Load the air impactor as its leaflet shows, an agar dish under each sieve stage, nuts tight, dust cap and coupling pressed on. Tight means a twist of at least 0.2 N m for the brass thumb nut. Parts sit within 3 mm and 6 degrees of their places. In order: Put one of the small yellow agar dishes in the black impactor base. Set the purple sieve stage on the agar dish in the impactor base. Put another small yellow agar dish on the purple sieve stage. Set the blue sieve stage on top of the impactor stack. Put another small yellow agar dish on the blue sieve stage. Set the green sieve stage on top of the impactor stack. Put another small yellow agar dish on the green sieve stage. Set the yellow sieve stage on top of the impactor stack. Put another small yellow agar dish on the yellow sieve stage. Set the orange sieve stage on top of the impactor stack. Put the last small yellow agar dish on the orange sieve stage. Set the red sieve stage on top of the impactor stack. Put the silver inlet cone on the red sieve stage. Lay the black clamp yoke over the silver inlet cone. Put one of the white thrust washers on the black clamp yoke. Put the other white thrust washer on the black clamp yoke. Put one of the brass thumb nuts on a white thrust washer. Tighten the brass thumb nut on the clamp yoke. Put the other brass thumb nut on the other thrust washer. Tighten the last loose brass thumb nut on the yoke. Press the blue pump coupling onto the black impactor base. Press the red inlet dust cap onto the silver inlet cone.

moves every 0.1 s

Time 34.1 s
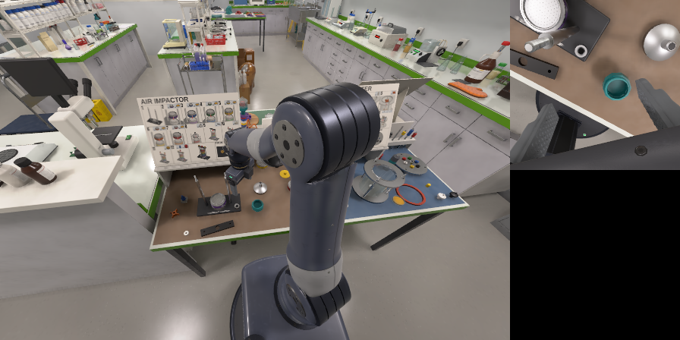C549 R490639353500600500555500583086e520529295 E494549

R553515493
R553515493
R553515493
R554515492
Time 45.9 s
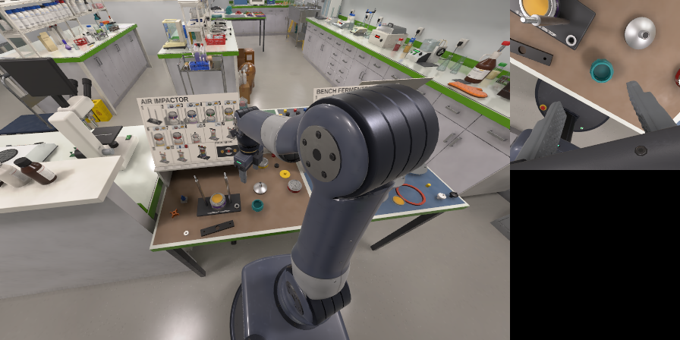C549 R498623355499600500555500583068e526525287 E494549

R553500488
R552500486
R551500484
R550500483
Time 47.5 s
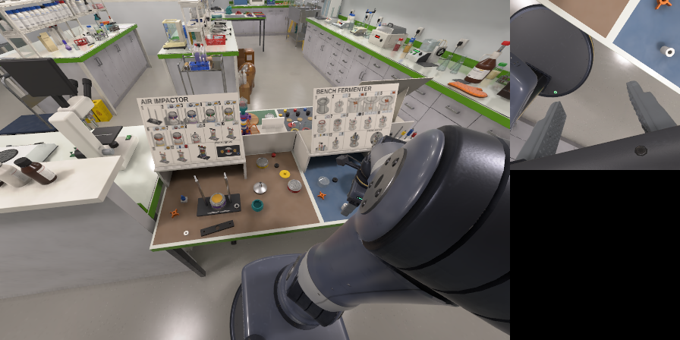C549 R578623323499600500555500583068e533523265 E494549

R513500494
hold
hold
hold
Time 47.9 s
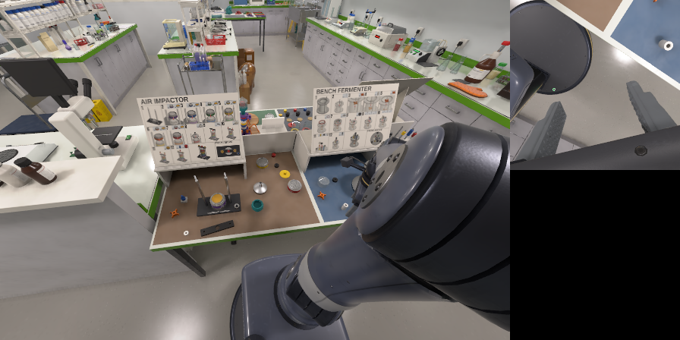C549 R580623322500600500555500584068e534523265 E494549

hold
R500500501
hold
R499501501
hold
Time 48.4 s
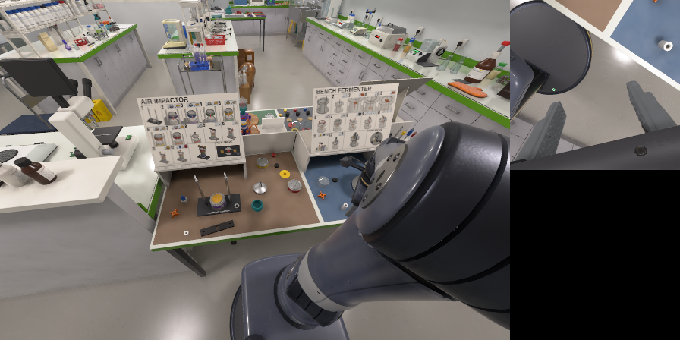C549 R580624322500600500555500583068e534523265 E494549

R500500500
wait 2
B500498500
B499493500
B498488500
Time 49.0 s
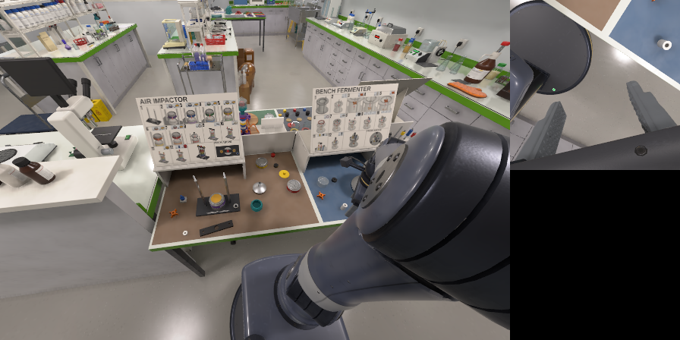C549 R580624322500600500555500583068e533523265 E494549

B498483501
B498478501
B497474500
B496469500
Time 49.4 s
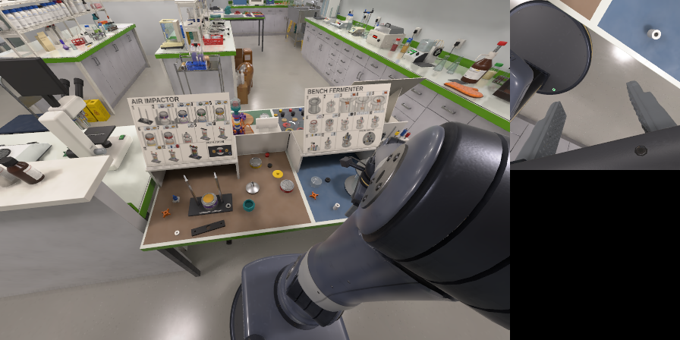C549 R580624322500600500555500583068e532523265 E494549

B496465501
B495460501
B495456501
B494452501
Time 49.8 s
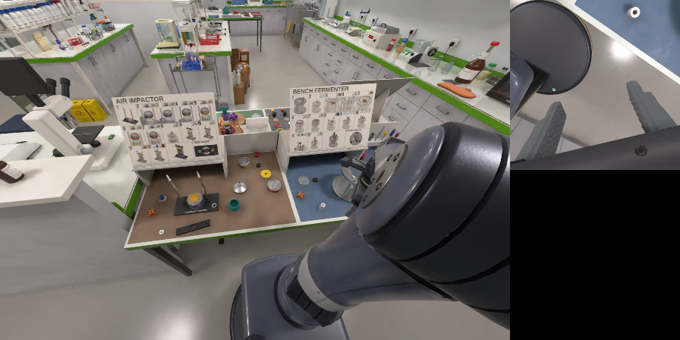C549 R580624322500600500555500583068e531523265 E494549

B494449501
B493445502
B493442502
B493439501
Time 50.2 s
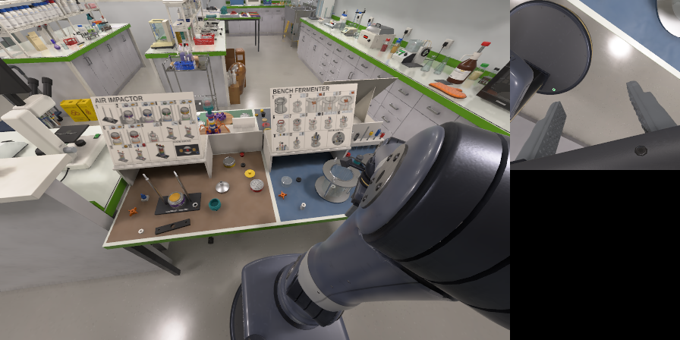C549 R580624322500600500555500583068e531523265 E494549

B493436501
B492434502
B492431502
B492429501
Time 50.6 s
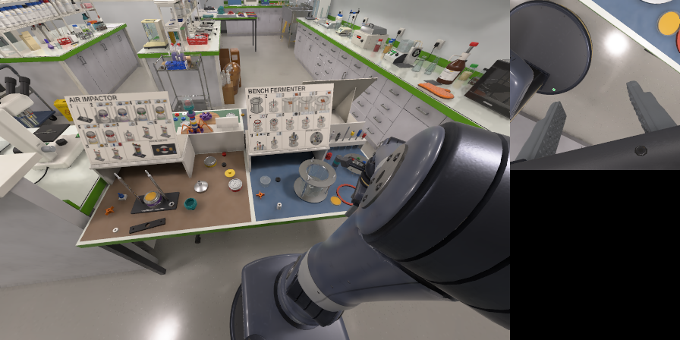C549 R580624322500600500555500583068e530523265 E494549

B492429501
B491427502
B491426502
B491426502
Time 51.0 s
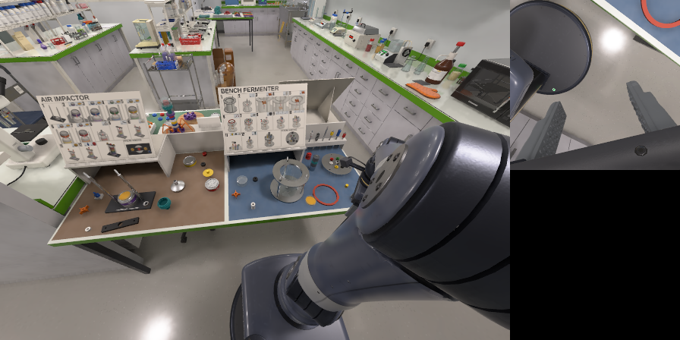C549 R580624322500600500555500583068e534523265 E494549

B491425502
B491426502
B491427502
B491426501
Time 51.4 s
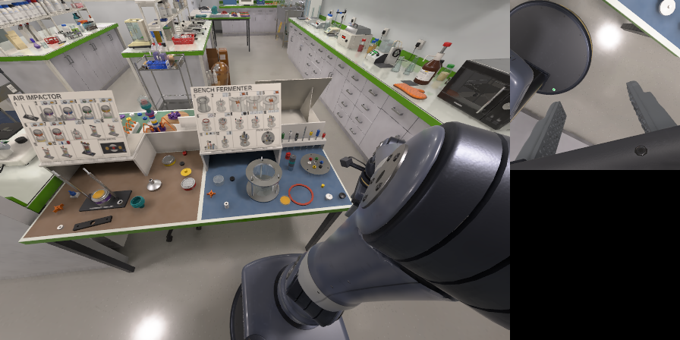C549 R580624322500600500555500583068e530523265 E494549

B492429501
B492430502
B492431502
B492433501
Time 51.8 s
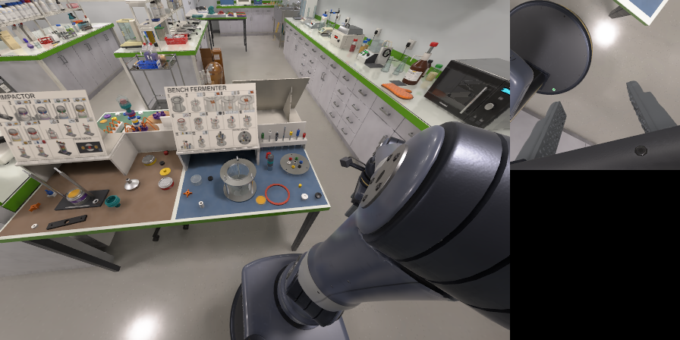C549 R580624322500600500555500583068e534523265 E494549

B492435501
B493438502
B493442502
B493445501
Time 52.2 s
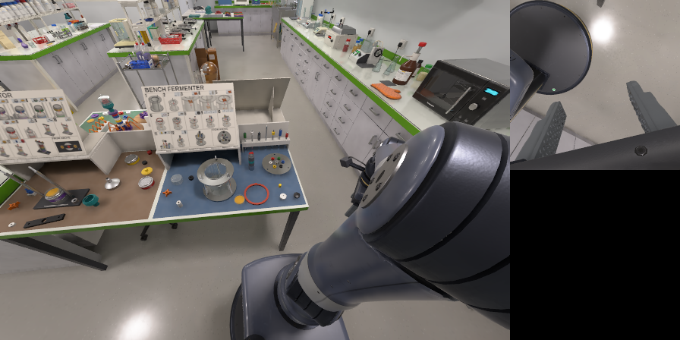C549 R580624322500600500555500583068e531523265 E494549

B494448501
B495453501
B495457501
B495459501
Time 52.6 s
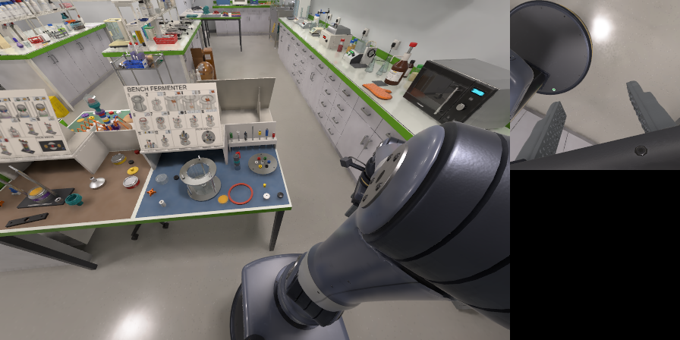C549 R580624322500600500555500583068e532523265 E494549

B496463501
B496469501
B497474501
B497478500
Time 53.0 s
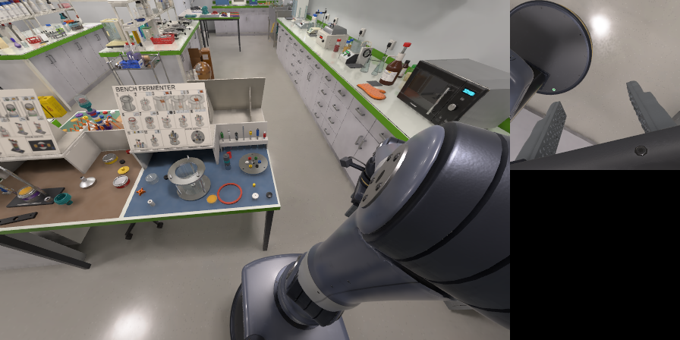C549 R580624322500600500555500583068e532523265 E494549

B498482500
B498488500
B499493500
B500497501
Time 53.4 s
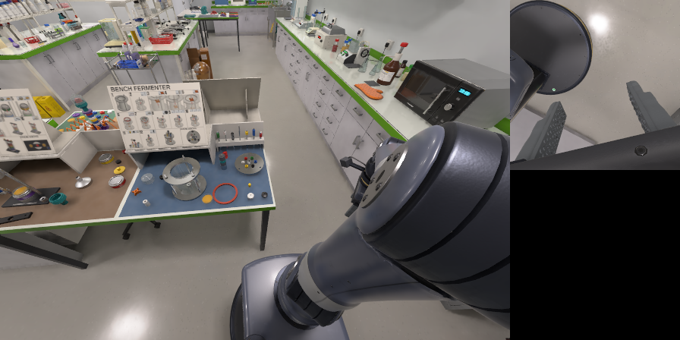C549 R580624322500600500555500583068e533523265 E494549

B500497504
B500493510
B500487517
B500482524
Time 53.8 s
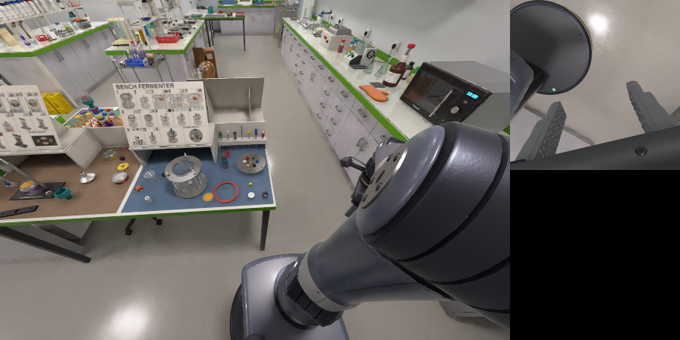C549 R580624322500600500555500583068e533523265 E494549

B500477530
B500472536
B501467543
B501464548
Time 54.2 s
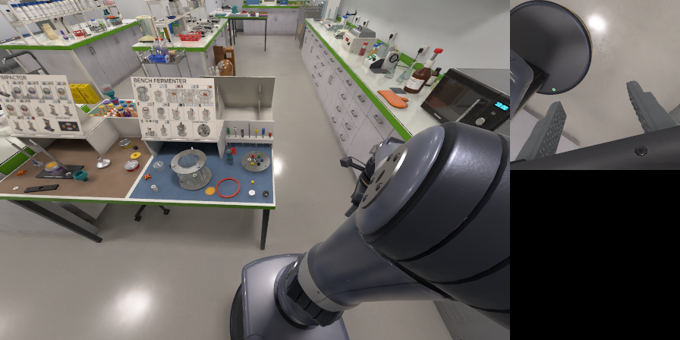C549 R580624322500600500555500583068e534523266 E494549

B501460554
B501455560
B502451564
B502449568
